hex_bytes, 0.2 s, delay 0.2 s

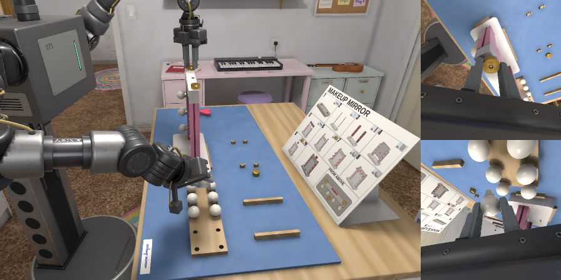R -17 474 630, 45 66 60, -87 47 13, 29. L -69 251 1015, 0 100 -1, 83 0 -56, 25. Base. Camera 1386, 0 48 88, 100 0 0

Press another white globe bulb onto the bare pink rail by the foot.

66B91C8819787F257AFFF800800800800800800FF4800800800
